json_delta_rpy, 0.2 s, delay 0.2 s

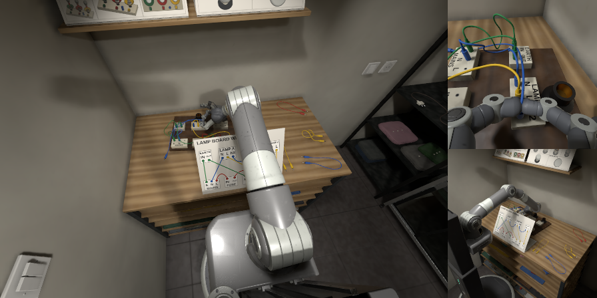R 787 158 77, 20 80 -57, 97 -24 1, 0, tips 0 -12 156, 30 116 164, 0 7 158, -30 115 165. Base. Head -9 55. Camera 8 144 877, 57 -9 -82, -16 -99 0

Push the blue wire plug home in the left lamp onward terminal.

{"arm": {"position": {"x": 0.9, "y": -0.1, "z": -1.1}}}
